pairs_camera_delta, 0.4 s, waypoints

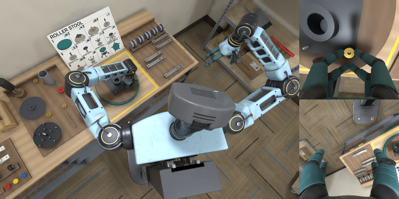R 340 -193 822, -9 35 93, -98 12 -14, 112, tips 19 -66 131, 19 66 131, -19 66 131, -19 -66 131. L -130 -100 1112, -9 35 93, 71 -63 30, 20, tips 19 18 130, 19 -18 131, -19 -7 127, -19 6 127. Base. Camera 1861, 9 -35 -93

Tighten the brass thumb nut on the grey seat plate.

R: position x=+0 y=+0 z=+0 rotation rx=+0.1 ry=+0.0 rz=+0.0 | L: position x=-18 y=+3 z=-3 rotation rx=-5.2 ry=+21.0 rz=+56.4 grip=-15 thumb thumb_x=+0 thumb_y=-7 thumb_z=-2 index index_x=+0 index_y=+12 index_z=-4 middle middle_x=+0 middle_y=+2 middle_z=-1 ring ring_x=+0 ring_y=-2 ring_z=-1 | base forward=+0 left=+0 turn_left=+0.0
